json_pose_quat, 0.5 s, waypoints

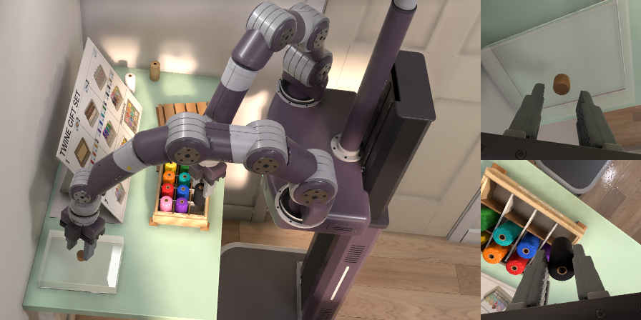R 295 86 137, 0 0 -100, -71 70 0, 31. L 574 271 84, 9 13 -99, -87 49 -1, 40. Base. Camera 335 1106 1522, -7 -63 -77, -99 -4 13
{"right": {"position": [0.295, 0.086, 0.137], "rotation": [0.002, -0.387, 0.922, -0.001], "gripper": 0.031}, "left": {"position": [0.574, 0.271, 0.084], "rotation": [0.071, -0.505, 0.860, 0.036], "gripper": 0.040}, "base": [0.000, 0.000, 0.000]}

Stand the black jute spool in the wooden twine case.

{"right": {"position": [0.294, 0.086, 0.132], "rotation": [0.004, -0.389, 0.921, 0.001], "gripper": 0.001}, "left": {"position": [0.574, 0.270, 0.084]}}
